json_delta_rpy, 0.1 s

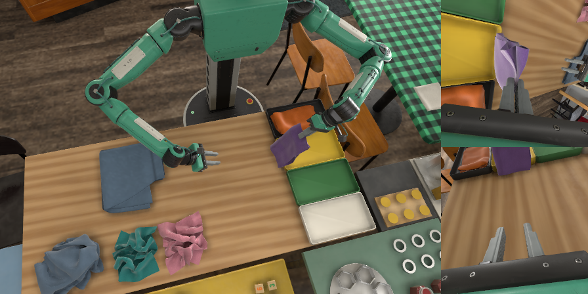R 529 -200 88, 1 82 -57, 100 -1 0, 30. L 549 162 192, 0 -58 -82, 0 -82 58, 3. Base. Camera 995 -335 1293, -39 13 -91, 24 97 3

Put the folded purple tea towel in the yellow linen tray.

{"left": {"position": {"x": -0.4, "y": 6.6, "z": -5.0}, "rotation": {"roll": -0.7, "pitch": 0.3, "yaw": 0.0}}}
